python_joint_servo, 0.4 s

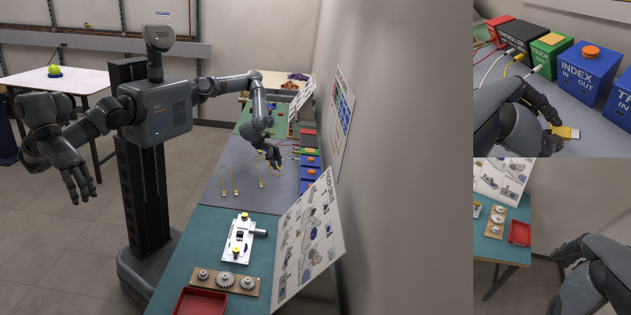R joints -19 64 60 123 83 -99 7, 370 -526 315, 0 0 -100, 100 0 0, 96, tips 17 -13 122, 29 106 123, 6 107 125, -18 107 121. L joints 49 89 -64 127 -136 86 -18, 472 323 71, 50 -10 -86, 2 -99 13, 0, tips 15 -35 123, 25 -59 125, 6 -44 65, -13 -41 58. Torso joints 618. Base. Camera 1128 -827 789, -54 70 -46, 78 63 4
right.servo_j([-0.327, 1.112, 1.045, 2.152, 1.442, -1.731, 0.120])
right.gripper.move(0.096)
right.move_thumb(0.017, -0.013, 0.122)
right.move_index(0.029, 0.106, 0.123)
right.move_middle(0.006, 0.107, 0.125)
right.move_ring(-0.018, 0.107, 0.121)
left.servo_j([0.862, 1.550, -1.123, 2.223, -2.369, 1.506, -0.319])
left.gripper.move(0.000)
left.move_thumb(0.015, -0.035, 0.123)
left.move_index(0.025, -0.059, 0.125)
left.move_middle(0.006, -0.044, 0.065)
left.move_ring(-0.013, -0.041, 0.058)
torso.move(0.618)
base.move(0.000, 0.000, 0.000)

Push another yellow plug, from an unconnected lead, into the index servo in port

left.servo_j([0.889, 1.430, -1.122, 2.064, -2.246, 1.769, -0.028])
left.move_thumb(0.022, -0.062, 0.111)
left.move_index(0.023, -0.033, 0.111)
left.move_middle(0.006, -0.045, 0.064)
left.move_ring(-0.013, -0.042, 0.057)
